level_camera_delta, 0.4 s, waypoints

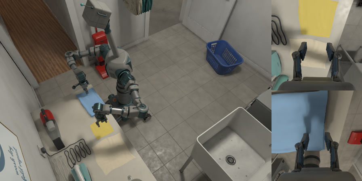R -484 1510 1134, 1 100 2, -57 -1 82, 44. L -263 1386 719, -1 100 -1, 81 1 58, 54. Base. Camera 2310, 0 80 60, 100 0 0

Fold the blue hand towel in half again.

R495521493500500501500 L500500500 B500500500
